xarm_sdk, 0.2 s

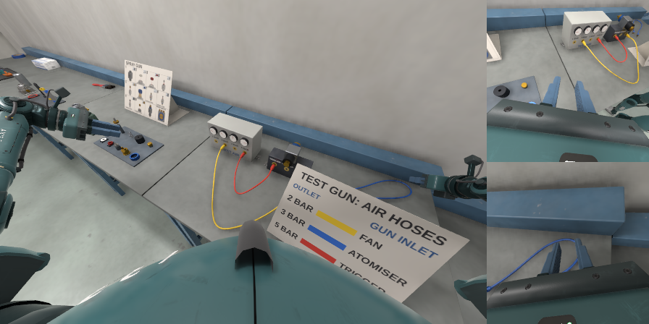R 510 -648 71, 69 -10 -71, -16 -99 -1, 28. L 560 476 228, 44 -68 -59, -85 -53 -3, 29. Base. Head 3 47. Camera 109 3 571, 68 3 -73, 5 -100 0
right.set_servo_cartesian([509.6, -648.4, 70.6, -178.9, -44.5, -9.9])
right.set_gripper_position(213)
left.set_servo_cartesian([560.1, 475.8, 227.6, -177.5, -54.0, -59.9])
left.set_gripper_position(226)
base.move(0.0, 0.0, 0.0)
head.move(2.6, 47.0)

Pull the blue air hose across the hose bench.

right.set_servo_cartesian([503.7, -649.4, 59.6, -179.6, -44.6, -10.9])
left.set_servo_cartesian([560.1, 475.9, 227.5, -177.5, -54.0, -59.8])
base.move(-0.1, 0.0, 0.0)
head.move(2.7, 46.9)
